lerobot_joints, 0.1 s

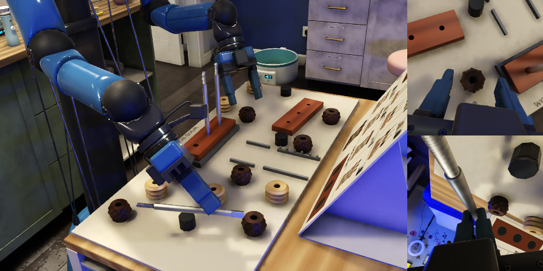R joints 6 22 72 18 -53 113, 720 -231 91, 68 17 -71, -64 62 -46, 9. L joints -5 -12 116 10 -72 -18, 468 146 72, 50 -21 -84, -38 -92 0, 62. Torso joints 780. Base. Camera 1149 -620 559, -64 58 -50, 70 71 -7
{"right_j1.pos": 6.3, "right_j2.pos": 22.3, "right_j3.pos": 72.2, "right_j4.pos": 17.7, "right_j5.pos": -53.1, "right_j6.pos": 113.4, "right_grip.pos": 9, "left_j1.pos": -4.7, "left_j2.pos": -12.4, "left_j3.pos": 115.7, "left_j4.pos": 10.4, "left_j5.pos": -71.8, "left_j6.pos": -18.2, "left_grip.pos": 66, "t1.pos": 780.0, "forward.pos": 0.0, "left.pos": 0.0, "turn_left.pos": 0.0}

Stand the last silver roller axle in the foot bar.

{"right_j1.pos": 4.9, "right_j2.pos": 19.9, "right_j3.pos": 76.7, "right_j4.pos": 15.4, "right_j5.pos": -54.9, "right_j6.pos": 106.6, "right_grip.pos": 0, "left_j1.pos": -4.6, "left_j2.pos": -12.4, "left_j3.pos": 115.8, "left_j4.pos": 10.4, "left_j5.pos": -71.7, "left_j6.pos": -18.2, "left_grip.pos": 66, "t1.pos": 780.0, "forward.pos": 0.0, "left.pos": 0.0, "turn_left.pos": 0.0}
